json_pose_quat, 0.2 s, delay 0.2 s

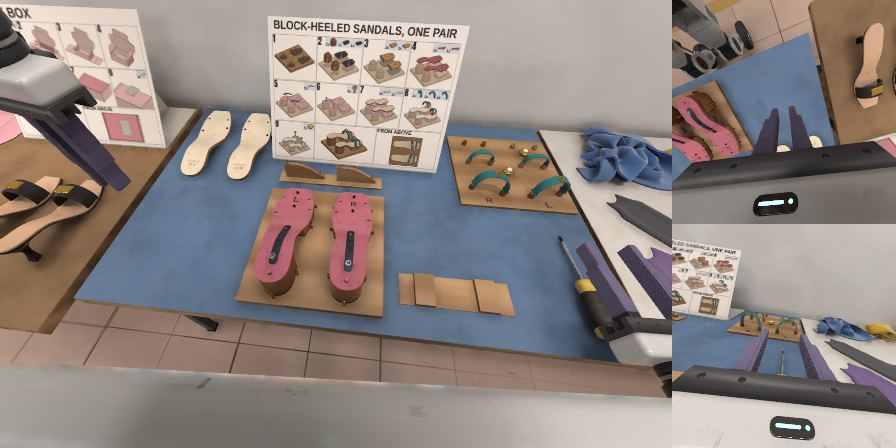R 371 -437 84, 100 -3 -8, -3 -100 0, 57. L 410 360 180, 0 0 -100, 26 97 0, 19. Head 3 55. Camera 142 4 464, 57 3 -82, 5 -100 0
{"right": {"position": [0.371, -0.437, 0.084], "rotation": [0.010, 0.736, -0.010, 0.677], "gripper": 0.057}, "left": {"position": [0.410, 0.360, 0.180], "rotation": [0.001, 0.132, 0.991, 0.002], "gripper": 0.019}, "head": [0.048, 0.958]}

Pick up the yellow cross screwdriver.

{"right": {"position": [0.361, -0.441, 0.081], "rotation": [0.020, 0.729, -0.021, 0.684]}}
